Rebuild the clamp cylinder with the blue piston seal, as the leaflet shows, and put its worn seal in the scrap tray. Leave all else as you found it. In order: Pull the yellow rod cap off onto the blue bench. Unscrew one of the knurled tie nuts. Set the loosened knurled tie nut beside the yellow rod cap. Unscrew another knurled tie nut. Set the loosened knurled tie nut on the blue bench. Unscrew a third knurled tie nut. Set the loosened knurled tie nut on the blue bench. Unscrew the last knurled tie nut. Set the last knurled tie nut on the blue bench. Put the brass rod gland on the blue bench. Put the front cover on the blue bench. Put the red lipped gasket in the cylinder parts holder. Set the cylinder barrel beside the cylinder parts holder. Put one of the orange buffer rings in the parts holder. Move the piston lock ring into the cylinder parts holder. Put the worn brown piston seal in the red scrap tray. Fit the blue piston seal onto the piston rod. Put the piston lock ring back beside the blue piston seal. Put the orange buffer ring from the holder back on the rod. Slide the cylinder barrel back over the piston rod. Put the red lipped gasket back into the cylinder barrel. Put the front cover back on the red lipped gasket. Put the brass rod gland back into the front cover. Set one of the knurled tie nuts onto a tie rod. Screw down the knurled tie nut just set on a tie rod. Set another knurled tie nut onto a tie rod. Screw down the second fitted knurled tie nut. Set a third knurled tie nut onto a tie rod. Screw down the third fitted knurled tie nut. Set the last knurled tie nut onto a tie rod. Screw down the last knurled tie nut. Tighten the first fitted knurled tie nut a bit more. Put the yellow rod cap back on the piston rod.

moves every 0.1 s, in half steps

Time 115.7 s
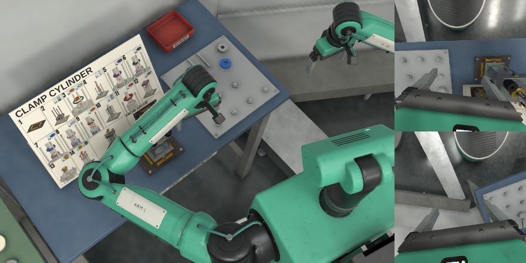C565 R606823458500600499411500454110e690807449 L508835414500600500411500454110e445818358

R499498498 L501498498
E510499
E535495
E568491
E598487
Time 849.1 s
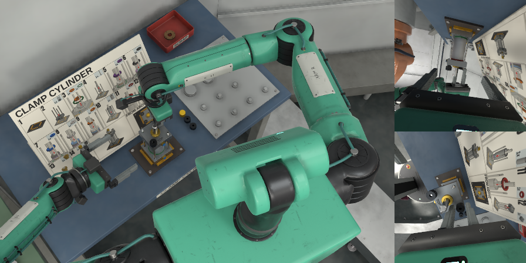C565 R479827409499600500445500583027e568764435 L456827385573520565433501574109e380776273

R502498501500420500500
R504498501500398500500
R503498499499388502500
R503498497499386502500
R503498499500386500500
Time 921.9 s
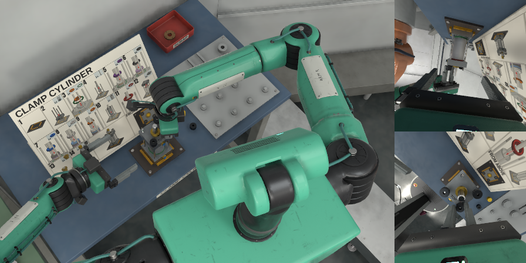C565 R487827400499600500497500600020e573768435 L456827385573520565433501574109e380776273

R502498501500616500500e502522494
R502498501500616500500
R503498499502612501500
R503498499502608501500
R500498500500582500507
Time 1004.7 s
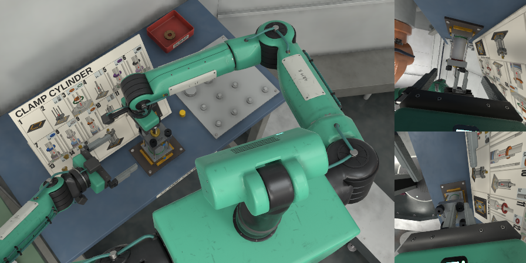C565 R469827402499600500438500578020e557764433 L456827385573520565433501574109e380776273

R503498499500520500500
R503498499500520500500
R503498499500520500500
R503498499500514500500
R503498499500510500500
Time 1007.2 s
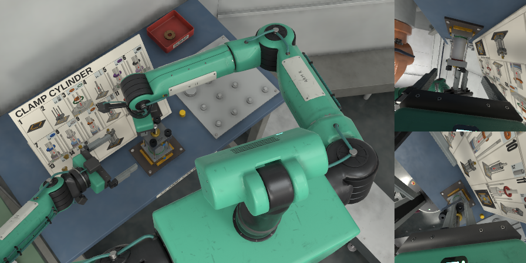C565 R469827402499600500471500596020e557766433 L456827385573520565433501574109e380776273

R502498501500508500500
R502498501500508500500
R502498501500512500500
R502500501500518500500
R502500501502520501500
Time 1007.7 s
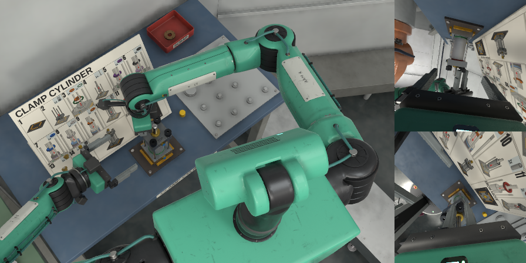C565 R469827402500600500481500598020e557766432 L456827385573520565433501574109e380776273

R503500499502520501500
R503498499500520500500
R503498499500520500500
R503498499500520500500
R503498499500520500500
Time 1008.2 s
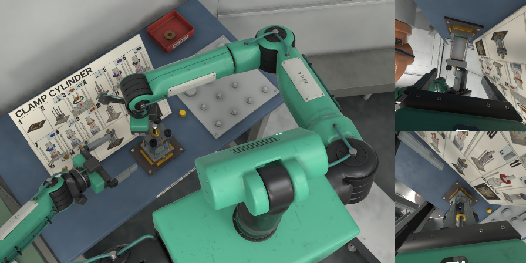C565 R469827402500600500499500600020e557767432 L456827385573520565433501574109e380776273

R503498499499520502500
R504498499499518502500
R504498499500514500500
R504498499500510500500
R503498499500508500500
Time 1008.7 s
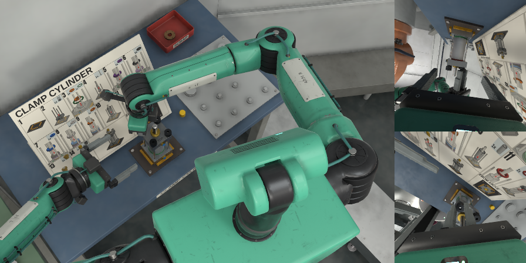C565 R469827402499600500511500599019e557768432 L456827385573520565433501574109e380776273

R503498499500508500500
R503500499500508500500
R503500499500508500500
R503500499500508500500
R503500499500508500500
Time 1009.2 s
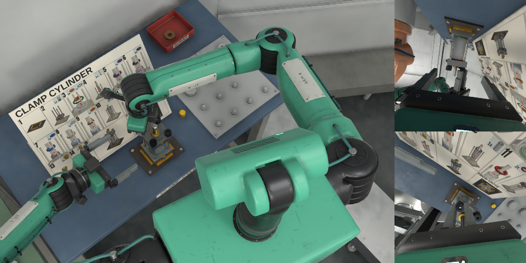C565 R469827402499600500516500599019e557769432 L456827385573520565433501574109e380776273

R503500499500508500500
R503498499500508500500
R503498499500508500500
R503498499500508500500
R503500499500508500500
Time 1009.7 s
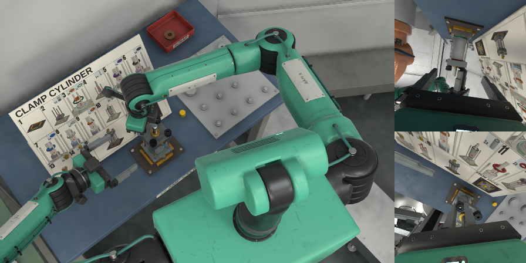C565 R469827402499600500522500598019e557769432 L456827385573520565433501574109e380776273

R503500499500508500500
R502500501500510500500
R502500501500510500500
R502500501500508500500
R502500501500508500500
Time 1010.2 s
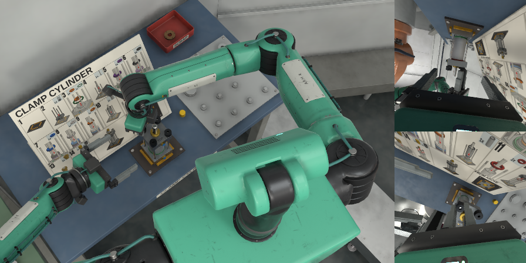C565 R469827402500600500528500596019e557769432 L456827385573520565433501574109e380776273

R503500499502508501500
R503498499500498500500
hold
hold
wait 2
R503498499500500500514
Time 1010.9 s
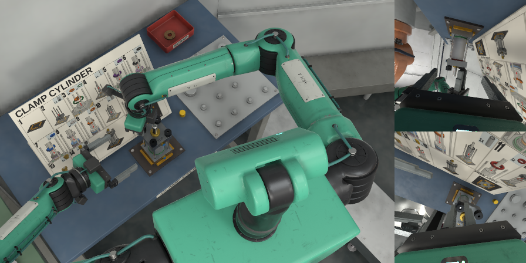C565 R469827402500600500528500596019e557769432 L456827385573520565433501574109e380776273

R503498499500500500508
hold
hold
hold
hold
R503494499499494502500
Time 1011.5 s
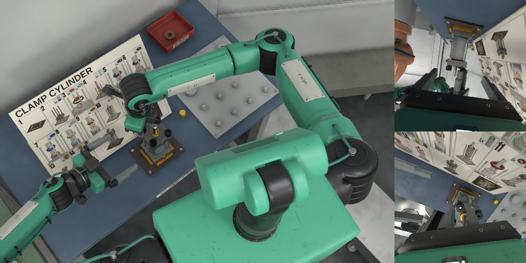C565 R469827402500600500527500596027e557769432 L456827385573520565433501574109e380776273

R503490499501488503500
R504482499502480501500
R504476499500474500500
R503470499500468500500
R502468501500464500500
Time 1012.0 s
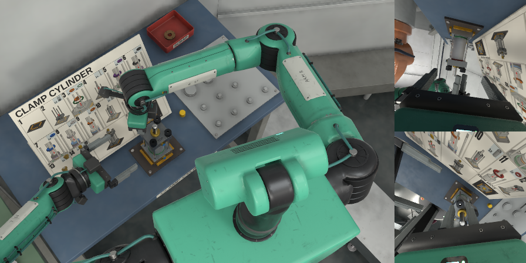C565 R469821402500600500505500600027e557766433 L456827385573520565433501574109e380776273

R503466499500462500500
R503468499501462503500
R505476497501462503500
R508484496500462500500
R509490492500462500500
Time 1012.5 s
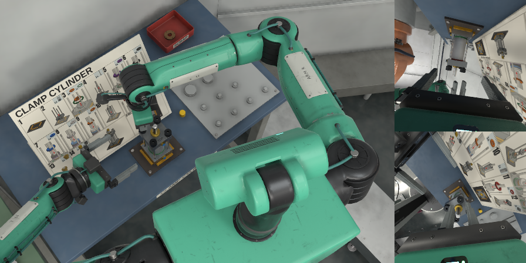C565 R469815401499600500470499595027e557761434 L456827385573520565433501574109e380776273

R510494491500462500500
R510498491500462500500
R509498492500464500500
R510498491500464500500
R510498489500462500500
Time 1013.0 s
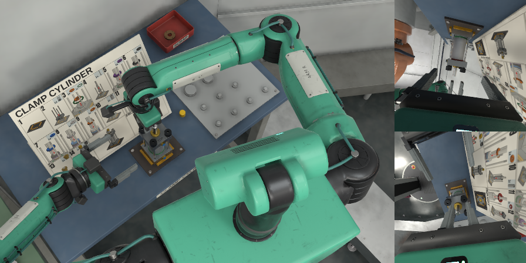C565 R471815399499600500439499580027e558759434 L456827385573520565433501574109e380776273

R510498489500462500500
R510498491500462500500
R509498492500462500500
R509498492500462500500
R510496491500462500500
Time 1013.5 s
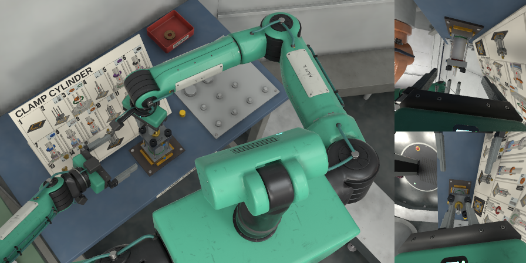C565 R473815397499600500416499554027e558758435 L456827385573520565433501574109e380776273

R510496489500462500500
R510498489500462500500
R508500488500462500500
R508500490500462500500
R510498491500464500500
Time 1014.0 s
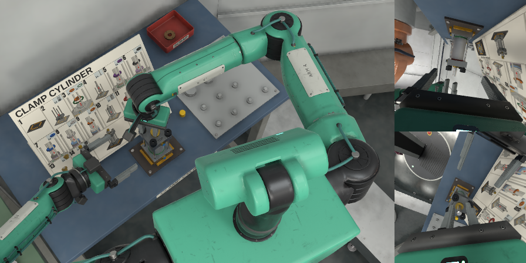C565 R475815394499600499402499521027e559757435 L456827385573520565433501574109e380776273

R511498491500464500500
R511498491500462500500
R509498492500462500500
R507500492500462500500
R507504492500462500500
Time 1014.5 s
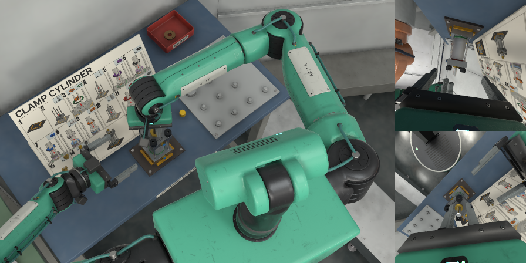C565 R476815392500600499401499486027e559755435 L456827385573520565433501574109e380776273

R509506492500462500500
R508508496500464500500
R505512497500464500500
R503516499500462500500
R502516501500462500500
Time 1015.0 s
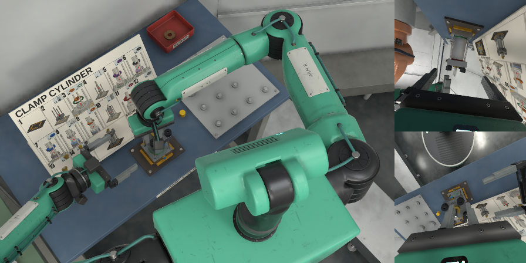C565 R477819391500600499412500453027e559756435 L456827385573520565433501574109e380776273

R502518501502462501500
R502518501502462501500
R503514499500466500500
R503510497499472502500
R503508497499480502500
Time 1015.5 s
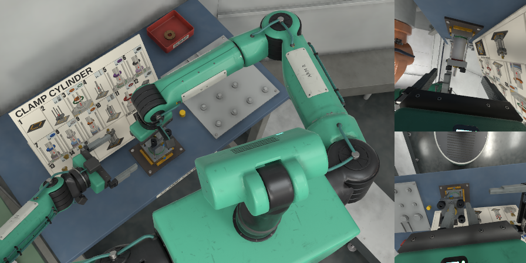C565 R477823391500600499430499429027e559757435 L456827385573520565433501574109e380776273

R505504497500488500500
R504502499500494500500
hold
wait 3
R503500499
R501504498
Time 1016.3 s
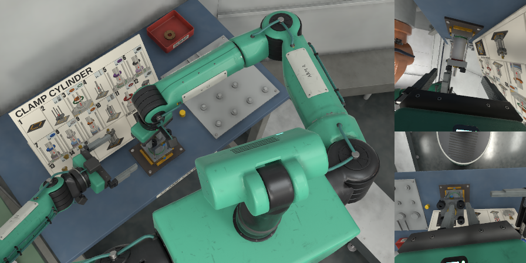C565 R477823391500600499432499426027e559757435 L456827385573520565433501574109e380776273

R501506496
R501508496501500498500
R503508499
R503508499
R504506499
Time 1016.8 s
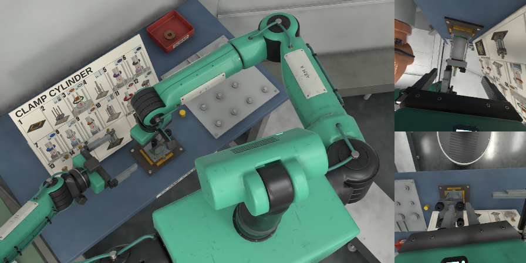C565 R477826391501600500432500426027e558758435 L456827385573520565433501574109e380776273

R503504499
R503502499
hold
hold
hold
R502498501499500502484
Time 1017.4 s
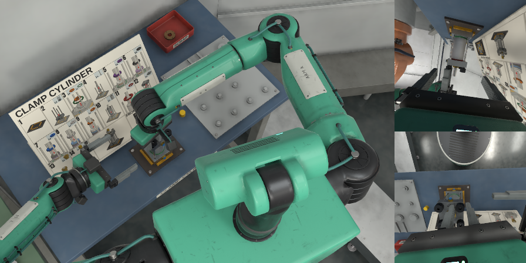C565 R477827391501600500432500426027e558759435 L456827385573520565433501574109e380776273

hold
R503498499500500500500
hold
hold
hold
R503500499500510500500
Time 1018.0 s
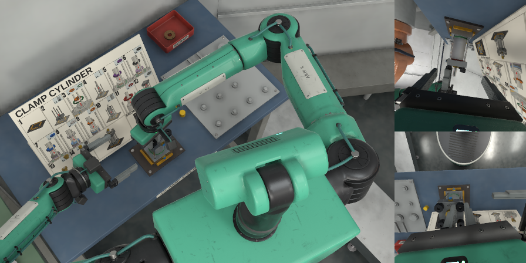C565 R477827391500600499432500426019e559759435 L456827385573520565433501574109e380776273

R503500499500520500500
R503500499500524500500
R503500499500524500500
R501500498500524500500
R501500498500522500500
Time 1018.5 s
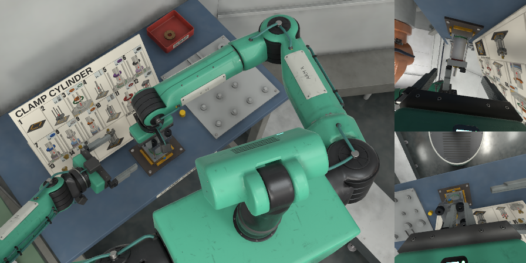C565 R477827391500600499419500441019e559760434 L456827385573520565433501574109e380776273

R501500498500522500500
R503500499500524500500
R503500499500524500500
R503500499500524500500
R503500499500524500500
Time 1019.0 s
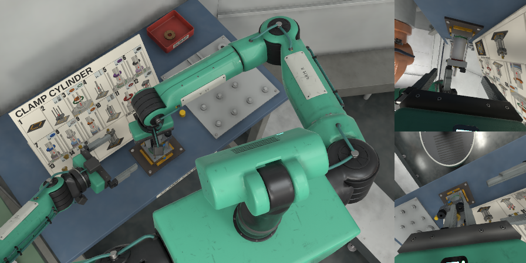C565 R477827391500600499408500460019e559761434 L456827385573520565433501574109e380776273

R503500499500522500500
R501500498500522500500
R501500498500524500500
R501500498500524500500
R501500498500524500500
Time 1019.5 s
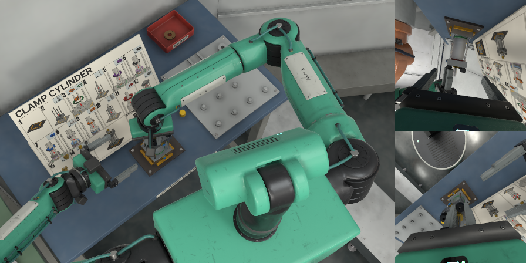C565 R477827391500600499402500480019e559762434 L456827385573520565433501574109e380776273

R501500498500524500500
R501500498499522502500
R501500498499522502500
R501500498499524502500
R501500498500524500500
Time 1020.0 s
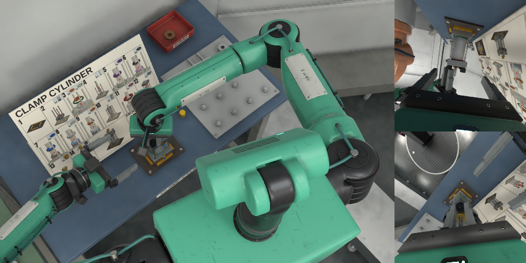C565 R477827391500600499400500501019e559764434 L456827385573521565433501574109e380776273

R503500499500524500500
R501500498499524502500
R501500498499524502500
R501500498500524500500
R499500497500524500500
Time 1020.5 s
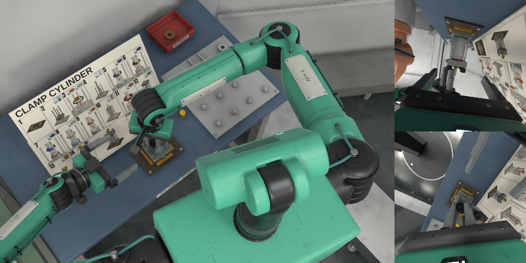C565 R477827391500600500403500522019e560765433 L456827385573521565433501574109e380776273

R499500497500524500500
R501500498499522502500
R501498498499518502500
R501498498499512502500
R501500498500510500500
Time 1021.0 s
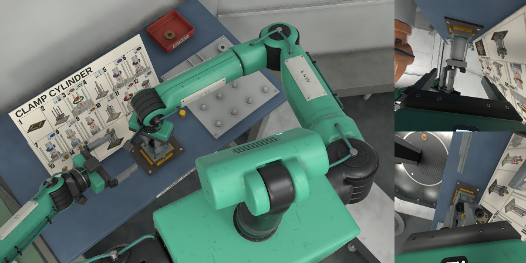C565 R477827391500600499408500538019e560766433 L456827385573521565433501574109e380776273

R501500498500510500500
R503500499499510502500
R503500499499508502500
R503500499500508500500
R501500498500510500500
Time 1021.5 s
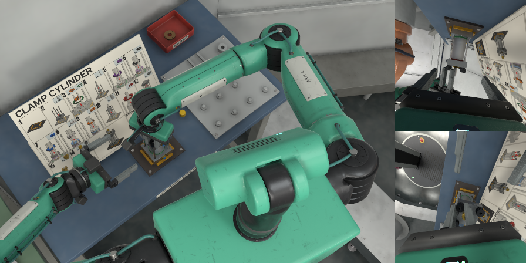C565 R477827391500600499410500544019e560767433 L456827385573521565433501574109e380776273

R501500498500510500500
R501500498500508500500
R503500499499508502500
R503500499499510502500
R503500499500510500500
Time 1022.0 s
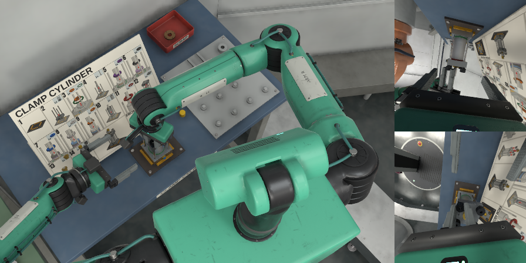C565 R477827391499600499414500551019e560767433 L456827385573520565433501574109e380776273

R501498498500510500500
R501498498500510500500
R501498498500510500500
R503498499500500500500
hold
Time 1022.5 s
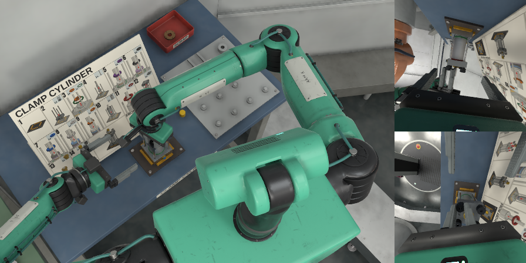C565 R477827391500600500417500555019e560767433 L456827385573520565433501574109e380776273

hold
hold
hold
R503498499500500500515
R503498499500500500508
hold
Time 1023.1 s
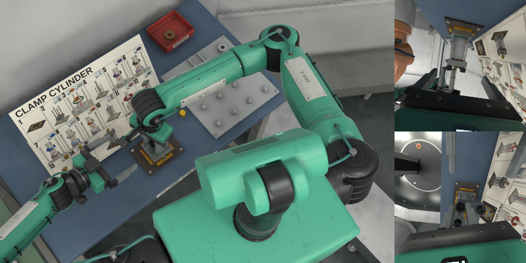C565 R477827391500600500416500555027e560767433 L456827385573520565433501574109e380776273

hold
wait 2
R504486499
R504470499
R504450499
R505440497
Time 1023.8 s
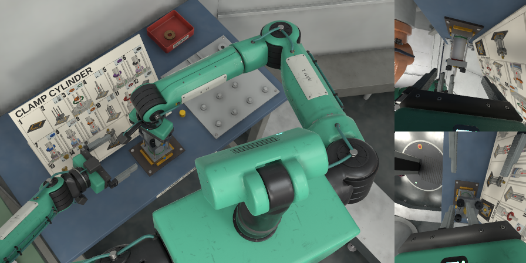C565 R477819391500600500416500555027e560764434 L456827385573520565433501574109e380776273

R507446504500508500500
R512460515500518500500
R515478524500528500500
R519492525500536500504
R520500528500538500500
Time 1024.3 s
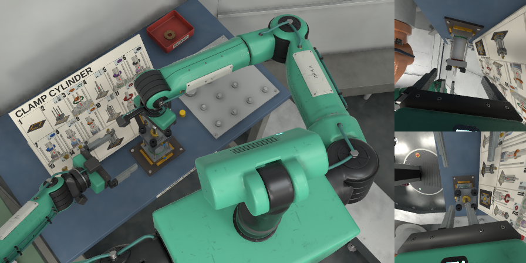C565 R480813396500600500431500572031e564760435 L456827385573520565433501574109e380776273

R521502530500538500500
R519502530500538500500
R520502528502540501500
R521502526502538501500
R523502527500538500500
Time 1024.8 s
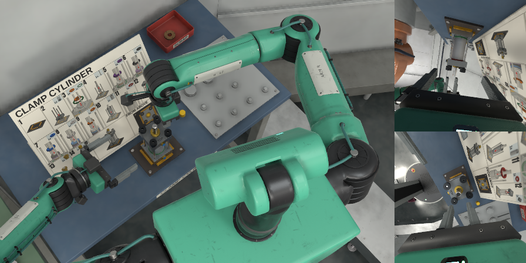C565 R485814404500600500460500592031e571762437 L456827385573520565433501574109e380776273

R522502529499538502500
R521500530500538500500
R522500529500538500500
R524500529500538500500
R523500527500538500500
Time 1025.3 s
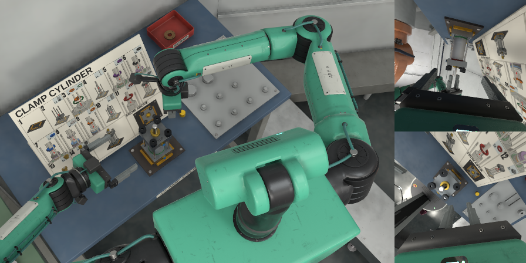C565 R490814412500600500494500600031e579763437 L456827385573520565433501574109e380776273

R520500528502538501500
R518500529502538501500
R519502532500538500500
R519502530500538500500
R520504528500538500500
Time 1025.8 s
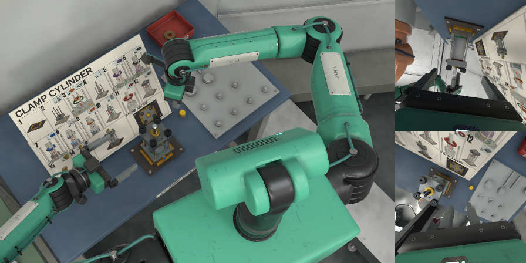C565 R495815420500600500529500596031e585764437 L456827385573521565433501574109e380776273

R520502528500538500500
R519502525500538500500
R516500522502538501500
R514502520502536501500
R514510522500534500500
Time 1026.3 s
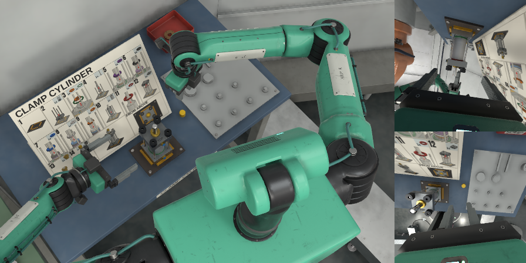C565 R498816427500600501560500580031e591765437 L456827385573520565433501574109e380776273

R511524525500532500500
R504548525500528500500
R496572524500522500500
R492584516500516500500
R494586511502512501500
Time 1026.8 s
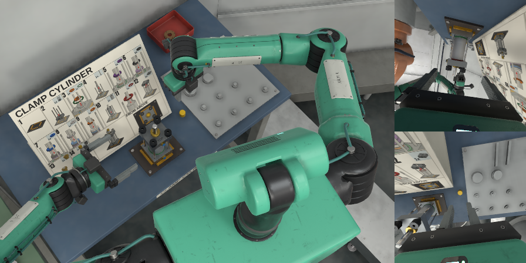C565 R498832433500600500575500566031e591772435 L456827385573521565433501574109e380776273

R497586503501508503500
R501588498
R501580496
R501566496
R501548496
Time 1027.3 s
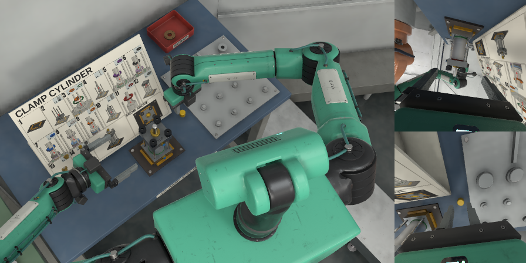C565 R498853433500600500577500564031e590782431 L456827385573521565433501574109e380776273

R503532497
R503514499
hold
hold
R503500499
R503502499
